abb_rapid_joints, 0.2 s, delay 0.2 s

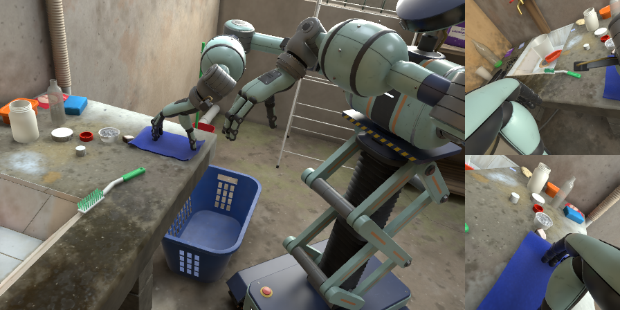R joints 95 42 -98 101 55 -94 106, 605 -246 837, 2 0 -100, 70 -71 1, 96, tips 16 -13 122, 21 97 126, 4 99 125, -12 97 122. L joints 113 19 -91 105 -105 88 -93, 518 -18 988, 0 0 -100, -100 0 0, 96, tips 15 12 123, 21 -106 124, 4 -106 125, -13 -107 122. Torso joints 255. Camera 924 548 1343, -46 -71 -53, -87 47 13
T_ROB_R: MoveAbsJ [94.9,41.9,-98.0,101.4,55.3,-93.7,105.6], vmax, fine, tool0;
T_ROB_R: g_MoveTo 96.0;
T_ROB_R: Set_thumb [15.7,-13.5,122.1];
T_ROB_R: Set_index [21.0,96.9,125.6];
T_ROB_R: Set_middle [4.2,99.3,125.3];
T_ROB_R: Set_ring [-12.5,96.9,122.0];
T_ROB_L: MoveAbsJ [112.9,18.5,-91.2,105.1,-105.1,88.1,-93.1], vmax, fine, tool0;
T_ROB_L: g_MoveTo 96.0;
T_ROB_L: Set_thumb [15.0,11.9,123.1];
T_ROB_L: Set_index [21.1,-105.6,124.2];
T_ROB_L: Set_middle [4.0,-106.2,125.3];
T_ROB_L: Set_ring [-12.6,-106.9,121.5];
Set_torso [254.7];

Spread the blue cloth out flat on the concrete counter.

T_ROB_R: MoveAbsJ [94.7,42.4,-97.9,102.9,55.3,-94.3,106.6], vmax, fine, tool0;
T_ROB_R: Set_thumb [15.1,-9.8,124.0];
T_ROB_R: Set_index [21.1,106.5,123.4];
T_ROB_R: Set_middle [3.8,111.6,124.0];
T_ROB_R: Set_ring [-12.5,103.5,121.9];
